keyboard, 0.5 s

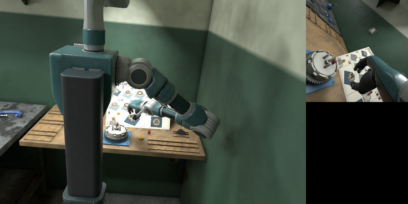R -57 604 1253, -8 84 53, -70 -42 57, 33, tips 14 23 124, 24 71 125, 6 71 125, -10 40 66, -21 39 59. Base. Camera 757, 3 38 92, 100 -9 0

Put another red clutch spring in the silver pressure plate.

> d74 f46 w33 k25 e23 j3
